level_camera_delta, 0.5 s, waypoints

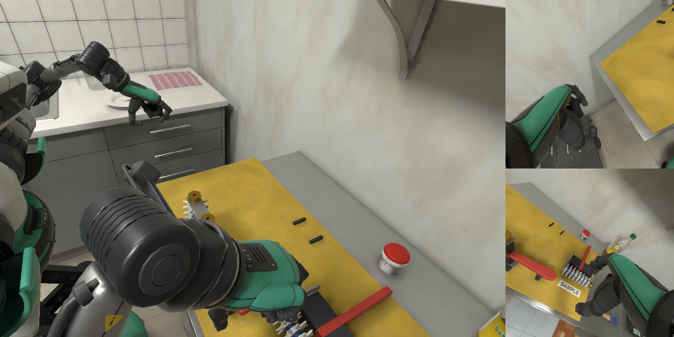R 20 338 179, 0 100 0, 87 0 49, 70, tips 15 4 125, 24 89 126, 7 89 125, -10 40 66, -22 39 60. L -278 403 742, 0 100 0, -87 0 -49, 28, tips 16 -17 107, 16 -77 107, 6 -44 74, -10 -40 66, -22 -39 60. Base. Camera 613, 3 59 81, 100 -6 0

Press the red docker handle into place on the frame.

done
